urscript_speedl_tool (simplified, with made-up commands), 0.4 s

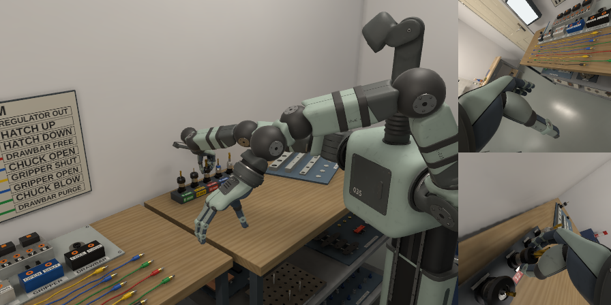R -112 629 1501, 1 100 0, 61 -1 79, 31, tips 12 16 104, 20 60 105, 5 60 105, -9 35 50. L -24 423 689, 0 100 0, 93 0 37, 81, tips 13 10 103, 18 -89 104, 3 -89 105, -11 -90 102. Base. Camera 1579, -1 35 94, 100 3 0

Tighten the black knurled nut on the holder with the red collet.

right: speedl(in_tool([0.001, 0.001, 0.000, 0.00, 0.00, 0.00]), a=5)
right: rq_move(122)
right: set_thumb([0.001, -0.014, 0.000])
right: set_index([0.000, 0.014, 0.000])
right: set_middle([0.000, 0.015, 0.000])
right: set_ring([0.000, -0.003, 0.009])
left: speedl(in_tool([0.000, -0.001, 0.000, 0.00, 0.00, 0.00]), a=5)
left: rq_move(0)
left: set_thumb([0.000, 0.000, 0.000])
left: set_index([0.000, 0.000, 0.000])
left: set_middle([0.000, 0.000, 0.000])
left: set_ring([0.000, 0.000, 0.000])
set_base([0.000, 0.000, 0.000])
